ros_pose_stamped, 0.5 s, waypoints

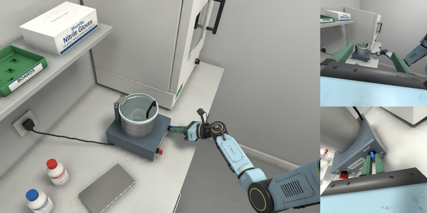R 454 -477 908, 90 1 -43, -16 -92 -37, 10. L 399 99 1331, 19 -98 -7, -98 -18 -4, 110. Camera 337 116 1698, 21 -65 -73, -92 -39 8
right_pose: {position: {x: 0.4538, y: -0.4768, z: 0.9083}, orientation: {x: -0.829, y: 0.171, z: -0.521, w: 0.114}}
right_gripper: {position: 0.0103}
left_pose: {position: {x: 0.3994, y: 0.0988, z: 1.3307}, orientation: {x: 0.555, y: -0.477, z: 0.534, w: 0.425}}
left_gripper: {position: 0.1100}

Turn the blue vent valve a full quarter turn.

right_pose: {position: {x: 0.4532, y: -0.4784, z: 0.9082}, orientation: {x: -0.647, y: 0.549, z: -0.404, w: 0.343}}
right_gripper: {position: 0.0068}
left_pose: {position: {x: 0.3992, y: 0.0982, z: 1.3309}, orientation: {x: 0.555, y: -0.477, z: 0.533, w: 0.425}}
